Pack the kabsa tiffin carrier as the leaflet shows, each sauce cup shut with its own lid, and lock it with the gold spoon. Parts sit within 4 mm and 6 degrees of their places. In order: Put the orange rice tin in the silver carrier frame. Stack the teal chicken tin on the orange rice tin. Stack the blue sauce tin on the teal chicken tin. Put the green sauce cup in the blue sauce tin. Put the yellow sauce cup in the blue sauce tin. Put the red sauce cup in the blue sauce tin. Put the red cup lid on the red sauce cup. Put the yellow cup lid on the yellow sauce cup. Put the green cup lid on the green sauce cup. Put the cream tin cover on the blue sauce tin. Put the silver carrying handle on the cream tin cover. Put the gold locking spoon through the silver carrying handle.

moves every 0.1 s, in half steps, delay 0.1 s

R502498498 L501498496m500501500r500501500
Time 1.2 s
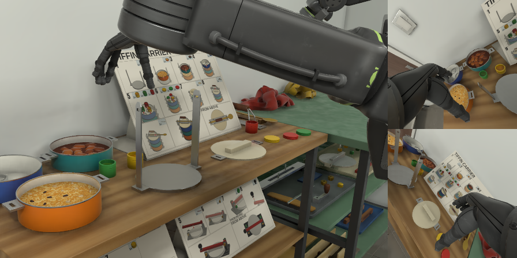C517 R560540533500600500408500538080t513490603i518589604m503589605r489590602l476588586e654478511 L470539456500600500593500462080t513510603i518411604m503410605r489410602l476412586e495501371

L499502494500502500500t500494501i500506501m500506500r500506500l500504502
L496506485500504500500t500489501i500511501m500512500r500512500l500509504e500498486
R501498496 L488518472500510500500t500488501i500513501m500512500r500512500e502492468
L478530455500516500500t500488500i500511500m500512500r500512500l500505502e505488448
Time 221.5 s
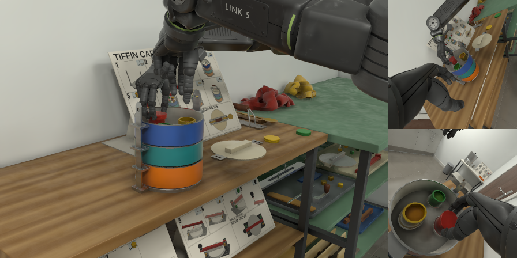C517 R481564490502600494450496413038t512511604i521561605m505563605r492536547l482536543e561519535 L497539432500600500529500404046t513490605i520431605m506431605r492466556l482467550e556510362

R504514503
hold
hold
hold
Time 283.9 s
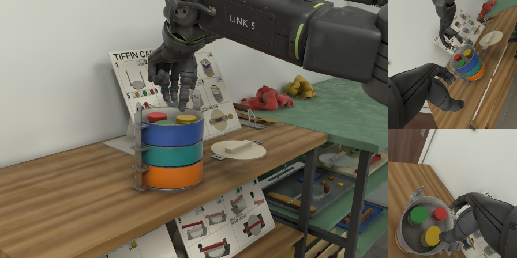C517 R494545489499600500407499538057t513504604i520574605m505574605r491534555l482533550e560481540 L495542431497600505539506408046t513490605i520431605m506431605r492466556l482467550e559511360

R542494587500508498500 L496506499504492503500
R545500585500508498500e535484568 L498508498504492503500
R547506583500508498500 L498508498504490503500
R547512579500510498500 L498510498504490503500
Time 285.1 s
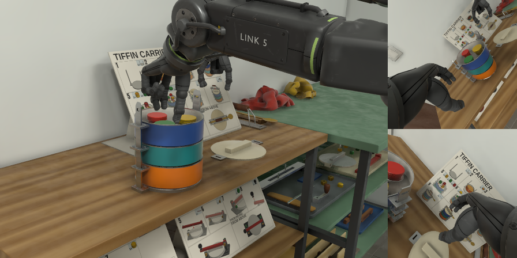C517 R516553526500600500415500552057t513504604i520574605m505574605r491534555l482533550e579479571 L491546430492599512552514416046t513490605i520431605m506431605r492466556l482467550e563513357

R557554554500512500500 L498508498504492503500
R553558542500512498500 L498506500504494503500
R546558529500512498500 L498506500504494503500
R540562516502512500500
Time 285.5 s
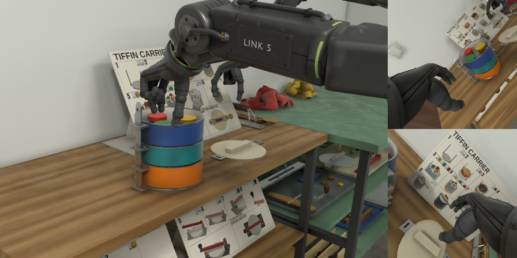C517 R526563536500600499419500558057t513504604i520574605m505574605r491534555l482533550e585484578 L491548430490599514557517419046t513490605i520431605m506431605r492466556l482467550e564513356

R537568507502510500500 L500502500502496502500
R535574499500510500500 L500502500502496502500
R531576496500508500500
R523572495
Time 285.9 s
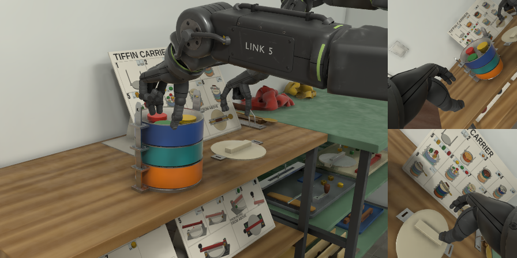C517 R532574538500600500423500564057t513504604i520574605m505574605r491534555l482533550e585491578 L490549430489598515559519421046t513490605i520431605m506431605r492466556l482467550e564514356

R513562496500502500500
R506548499
R502538500
R502526500
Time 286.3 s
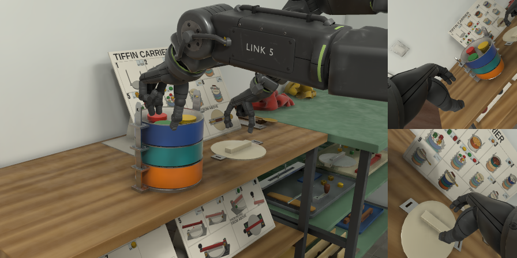C517 R535586538500600500424500565057t513504604i520574605m505574605r491534555l482533550e583498577 L490549430488598515559519422046t513490605i520431605m506431605r492466556l482467550e564514356

R502518500
hold
R502504500
hold
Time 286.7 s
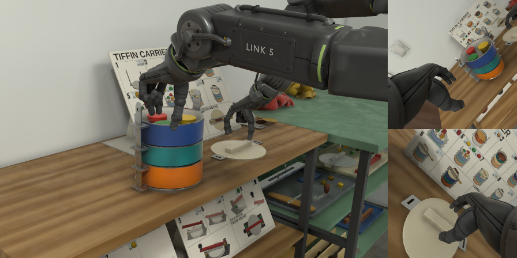C517 R535589538500600500424500565057t513504604i520574605m505574605r491534555l482533550e583501576 L490549430488598515559519422046t513490605i520431605m506431605r492466556l482467550e564514356

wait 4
R502500500
hold
hold
R502500500t500506500i499495500m500494500
R504504499t500512500i499489500m500489500
R504508499t500506500i499498500m500498500
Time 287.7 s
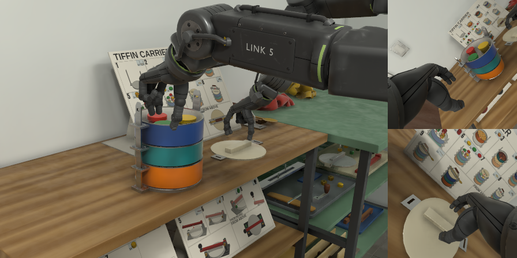C517 R535590538500600500424500565055t513505604i520573605m505573605r491534555l482533550e582501576 L490549430488598515559519422046t513490605i520431605m506431605r492466556l482467550e564514356

R506514499t501519497i499492499m500492498r500500498l501500498
R504516499t500502500i500497500m500497500r500499500l501500500
R504516501t500501501i501495500m500496501e493506493
R504516501t500508499i500494500m500495500r501500500l500499500
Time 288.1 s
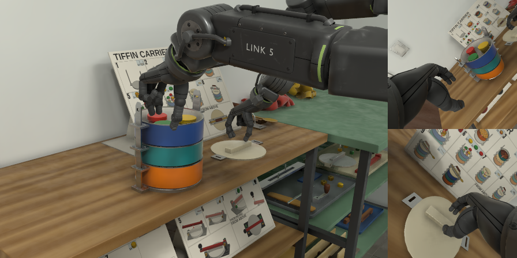C517 R535592537500600500424500565031t513520603i519564605m505564604r491534554l482533549e582503575 L490549430488598515559519422046t513490605i520431605m506431605r492466556l482467550e564514356

R504516501t500498500i500499500m500499500r500500501l500500501
R502516498
R502516500
R502516500
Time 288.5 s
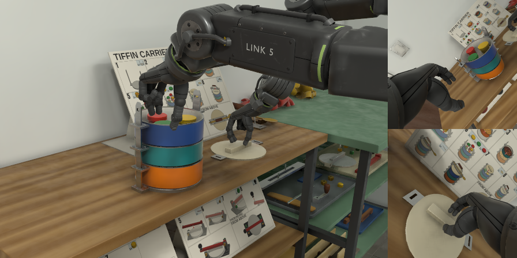C517 R536595537500600500424500565030t513519604i519562605m505562605r491534555l482533550e581504574 L490549430488598515559519422046t513490605i520431605m506431605r492466556l482467550e564514356

R502514500
R502512500
R502508500
hold
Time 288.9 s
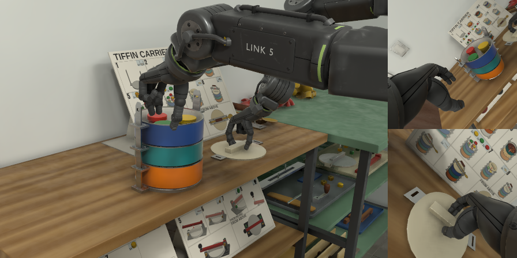C517 R536598537500600500424500565034t513516604i520562605m505562605r491534556l482533551e581506574 L490549430488598515559519422046t513490605i520431605m506431605r492466556l482467550e564514356

hold
hold
Rt500504500i500495500m500496500
hold
Rt500504500m500496500
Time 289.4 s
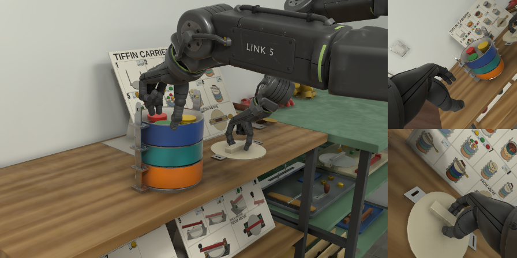C517 R535598537500600500424500565031t513517604i520561605m505561605r491534556l482533551e581506574 L490549430488598515559519422046t513490605i520431605m506431605r492466556l482467550e564514356

Rt500504500i500495500m500496500
Ri500495500m500496500
Rt500503500i500494500m500496500
Rt500503500i500494499m500501500
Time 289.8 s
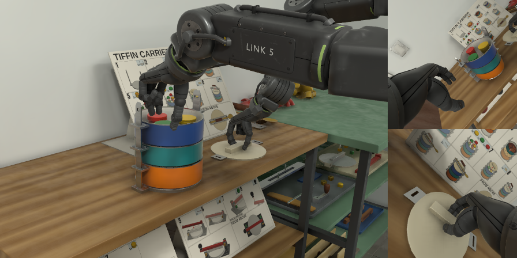C517 R535598537500600500424500565023t513521604i520557606m505557605r491534556l482533551e581506574 L490549430488598515559519422046t513490605i520431605m506431605r492466556l482467550e564514356

Rt500504500i500499499m500501500
Rt500504499i500496499m500498499l500500499
Rt501516495i499490497m500491497r500500498l500500498
Rt503526490i498484495m499486495
Rt503529487i497482494m499485494r500500497l501500498
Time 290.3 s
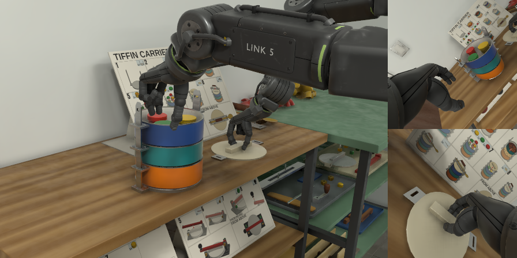C517 R535598537500600500424500565017t513524604i520554605m506555605r491534555l482533549e581506574 L490549430488598515559519422046t513490605i520431605m506431605r492466556l482467550e564514356

Rt503529487l501500498
Rr500500498
Rr500500498l500500498
Rt504529487m499486494r500500498l500500498
hold
Ri498482493r500500498l500500498
hold
R504498501
R504496499r500501498l500501499
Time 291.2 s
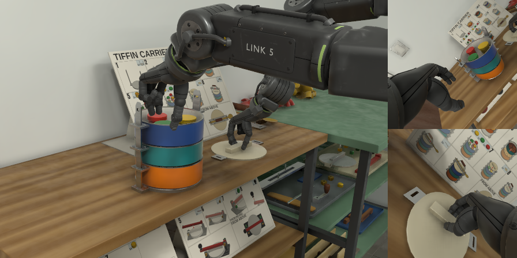C517 R535598537500600500424500565016t513525604i520554605m504554605r492533550l482533544e581506574 L490549430488598515559519422046t513490605i520431605m506431605r492466556l482467550e564514356

R502488500
R500480500
R500474500
R500474500
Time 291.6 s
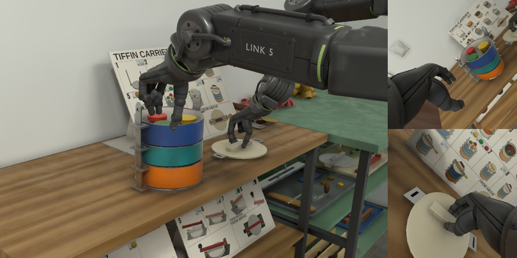C517 R535596537500600500424500565016t513525604i520553605m504554605r492534548l482534544e581505574 L490549430488598515559519422046t513490605i520431605m506431605r492466556l482467550e564514356

R500474500
R500474500e500482502
R502478500
R504484501
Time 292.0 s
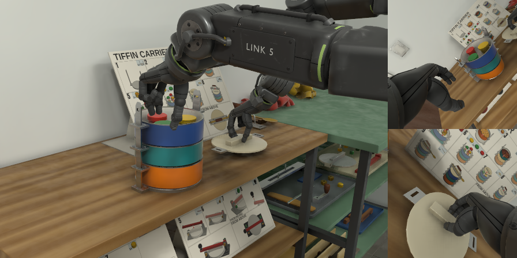C517 R535592537500600500424500565016t513525604i520553605m504554605r492534548l482534544e582503575 L490549430488598515559519422046t513490605i520431605m506431605r492466556l482467550e564514356

hold
R502494500
hold
hold
hold
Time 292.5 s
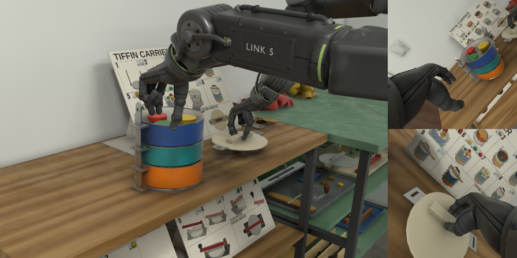C517 R535591537500600500424500565016t513525604i520553605m504554605r492534548l482534544e582502575 L490549430488598515559519422046t513490605i520431605m506431605r492466556l482467550e564514356

R502496500
R502492500
R502484500
R502476500
R500464502
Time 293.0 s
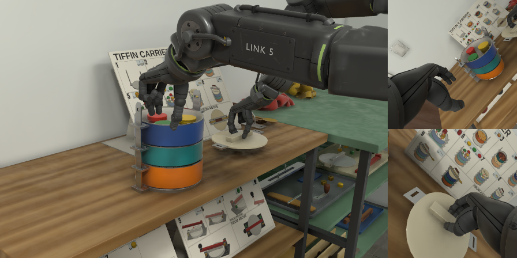C517 R535590537500600500424500565016t513525604i520553605m504554605r492534548l482534544e582501576 L490549430488598515559519422046t513490605i520431605m506431605r492466556l482467550e564514356

R500454502
R500442502e509464509
R498434502
R495426503
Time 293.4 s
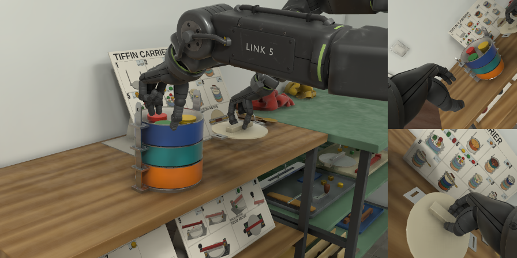C517 R535582537500600500424500565016t513525604i520553605m504554605r492534548l482534544e584497577 L490549430488598515559519422046t513490605i520431605m506431605r492466556l482467550e564514356

R491422505
R490420503e515456508
R490420503
R490418501502500502500
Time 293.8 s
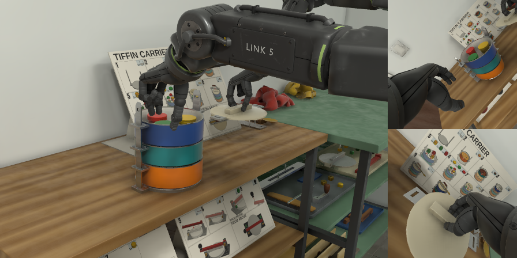C517 R533569538500600500424500565016t513525604i520553605m504554605r492534548l482534544e587490579 L490549430488598515559519422046t513490605i520431605m506431605r492466556l482467550e564514356

R490418499e508446497
R490420497e505436491
R489422494t503529486r500501499l500501499e500428484
R486432488e495432477
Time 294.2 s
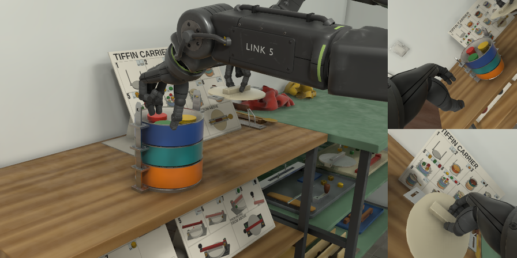C517 R531555538499600500424499565016t513525604i520553605m504554605r492534548l482534544e589481580 L490549430488598515559519422046t513490605i520431605m506431605r492466556l482467550e564514356

R483440479
R476452472e479450463
R471458466e470450453
R464468457
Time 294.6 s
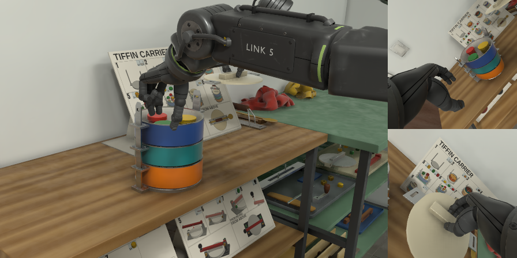C517 R528546534499600501424499565016t513525604i520553605m504554605r492535547l482535543e588472576 L490549430488598515559519422046t513490605i520431605m506431605r492466556l482467550e564514356

R459474448500500502500
R456482441e450482438
R454488439e452474427
R452490439
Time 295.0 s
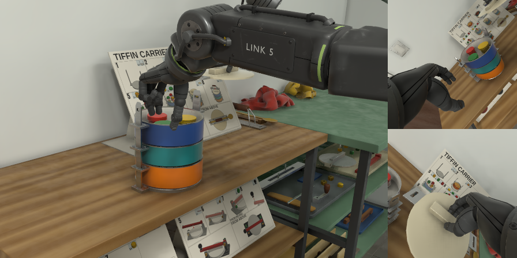C517 R521542527499600501424499565016t512525604i520553605m504554605r492535547l482535543e581466567 L490549430488598515559519422046t513490605i520431605m506431605r492466556l482467550e564514356

R452490437
R452492437e455502433
R455494435
R455498435t503529487i497482493m501485493r500501500
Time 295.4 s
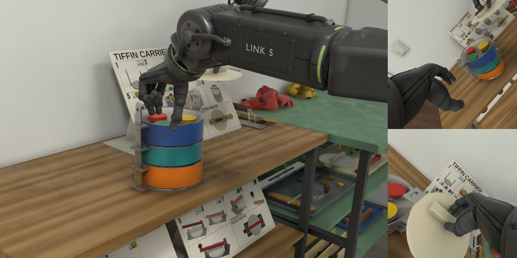C517 R511541515499600501424499566016t512525604i520553605m504554605r492535547l482535543e573464555 L490549430488598515559519422046t513490605i520431605m506431605r492466556l482467550e564514356

R457500435
R457498435
R458498438m498487494
R456496439e469518433
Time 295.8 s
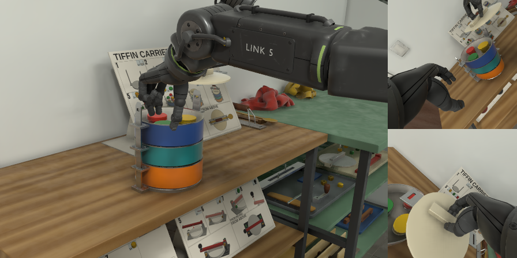C517 R504541505499600501425499566016t512525604i520553605m508554605r492536547l482535543e566466544 L490549430488598515559519422046t513490605i520431605m506431605r492466556l482467550e564514356

R454496439
R454496439
R458498442
R463498446
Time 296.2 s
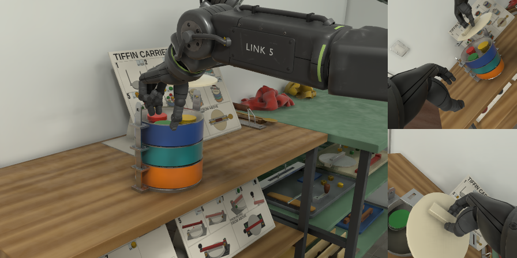C517 R496541494499600501424499566016t511525604i520553605m506554605r492536547l482535543e561469533 L490549430488598515559519422046t513490605i520431605m506431605r492466556l482467550e564513356

R470498455t505529487m498486493
R478502469e487532466
R486506482
R495508495e493532495
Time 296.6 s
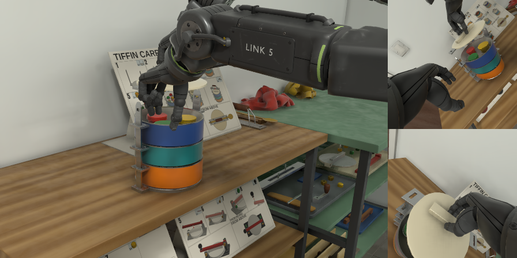C517 R490541485499600501424499566016t512525604i519553605m505554605r492536547l482535543e558474524 L490549429488598515559519422046t513490605i520431605m506431605r492466556l482467550e564513356

R500508500
hold
hold
hold
